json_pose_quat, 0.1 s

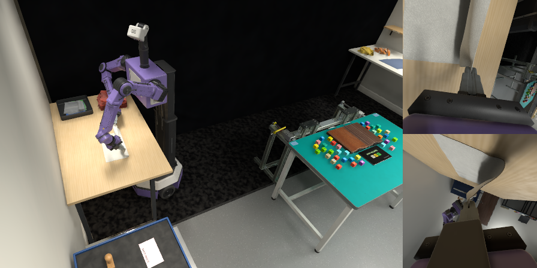R 328 15 912, 35 86 -36, -84 12 -53, 2. L 386 288 905, -53 -14 -83, -84 12 52, 2. Base. Camera 795 1629 2219, -48 -59 -65, -81 57 8
{"right": {"position": [0.328, 0.015, 0.912], "rotation": [0.541, -0.642, 0.519, 0.161], "gripper": 0.002}, "left": {"position": [0.386, 0.288, 0.905], "rotation": [0.254, 0.648, -0.705, -0.137], "gripper": 0.002}, "base": [0.000, 0.000, 0.000]}

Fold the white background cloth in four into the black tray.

{"right": {"position": [0.351, 0.009, 0.894], "rotation": [0.537, -0.648, 0.522, 0.141], "gripper": 0.000}, "left": {"position": [0.411, 0.283, 0.885], "rotation": [0.260, 0.647, -0.702, -0.144], "gripper": 0.000}}
